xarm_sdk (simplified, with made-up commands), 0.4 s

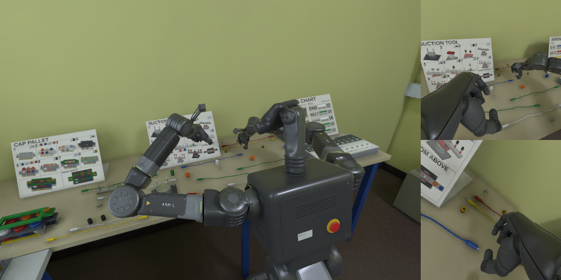R 684 -89 835, 0 0 -100, 100 1 0, 18, tips 16 23 106, 17 70 108, 6 43 74, -10 40 66, -21 39 60. L 421 191 1072, 0 -64 -77, -100 0 0, 19, tips 17 -23 106, 17 -71 107, 6 -44 74, -10 -40 66, -21 -39 60. Base. Camera -374 396 1496, 86 -22 -46, -28 -96 -6
right.set_servo_cartesian([684.4, -89.1, 835.3, 179.9, 0.0, 90.6])
right.set_gripper_position(162)
right.move_thumb(16.3, 23.3, 106.4)
right.move_index(17.2, 70.0, 107.8)
right.move_middle(6.0, 43.3, 74.5)
right.move_ring(-9.8, 40.2, 66.3)
right.move_little(-21.2, 39.2, 59.6)
left.set_servo_cartesian([420.8, 190.7, 1071.6, 179.9, -39.9, -90.1])
left.set_gripper_position(167)
left.move_thumb(16.8, -23.3, 106.1)
left.move_index(16.8, -70.7, 107.4)
left.move_middle(6.2, -43.8, 74.3)
left.move_ring(-10.0, -40.4, 66.4)
left.move_little(-21.4, -39.0, 60.1)
base.move(0.0, 0.0, 0.0)

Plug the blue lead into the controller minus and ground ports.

right.set_servo_cartesian([681.7, -79.1, 818.4, 179.9, 0.0, 90.1])
right.set_gripper_position(91)
right.move_thumb(17.3, 29.3, 104.4)
right.move_index(18.2, 64.0, 105.8)
right.move_middle(6.0, 43.3, 73.5)
right.move_ring(-9.8, 40.2, 65.4)
right.move_little(-21.2, 39.2, 58.6)
left.set_servo_cartesian([420.9, 190.5, 1071.4, 179.9, -39.8, -90.1])
left.move_thumb(17.0, -22.8, 106.1)
left.move_index(17.3, -70.2, 107.1)
left.move_middle(6.2, -43.8, 73.7)
left.move_little(-21.1, -39.0, 60.2)
base.move(0.0, 0.2, 0.0)
